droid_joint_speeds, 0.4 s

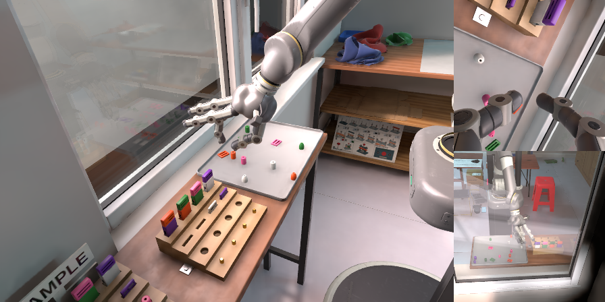R joints -3 11 4 128 20 11 -38, 598 84 121, 51 14 -85, 79 32 53, 17, tips 0 -21 176, 30 124 157, 0 19 178, -30 125 157. Torso joints 730. Camera 271 692 552, 40 -72 -56, -90 -44 -8

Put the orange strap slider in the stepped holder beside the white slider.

[-0.27, 0.17, -0.33, -0.24, -0.68, 0.27, -0.05, 0.89, 0.000, 0.000, 0.000, 0.000, 0.000, 0.000, 0.000, 0.000, 0.000, 0.000, 0.000, 0.000, 0.000]
